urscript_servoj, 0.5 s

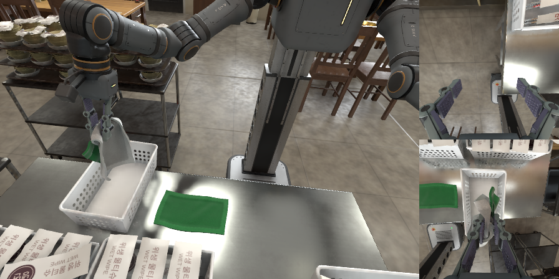R joints 43 45 66 32 -105 -17, 554 -562 229, 14 -10 -99, -5 -99 9, 15. L joints 52 0 57 0 -109 0, 641 216 168, 0 0 -100, 0 -100 0, 106. Torso joints 755. Camera 932 -289 570, -75 -4 -66, -10 99 6
servoj([0.7516, 0.7844, 1.1567, 0.5513, -1.8332, -0.2905]) # right
rq_move(219) # right
servoj([0.9100, 0.0001, 1.0015, -0.0009, -1.9098, -0.0009]) # left
rq_move(0) # left
set_torso([0.755])

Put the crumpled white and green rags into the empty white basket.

servoj([0.6222, 0.7347, 1.0718, 0.5409, -1.6255, -0.2973]) # right
rq_move(255) # right
